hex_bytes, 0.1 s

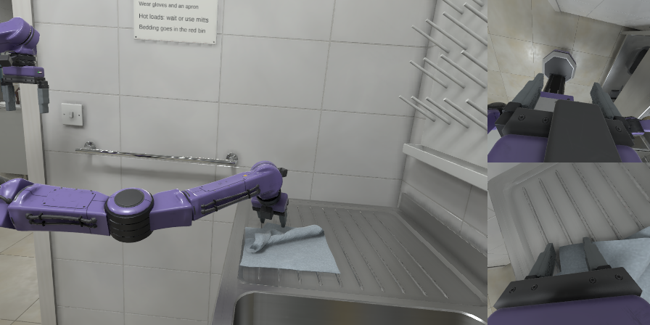R 118 388 903, 22 79 58, 94 -1 -35, 54. L -650 108 973, 0 100 0, 100 0 -6, 94. Camera 1302, 2 23 97, 100 -7 0

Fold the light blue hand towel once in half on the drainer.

7FF81D80080C80A809822800800800800800800000
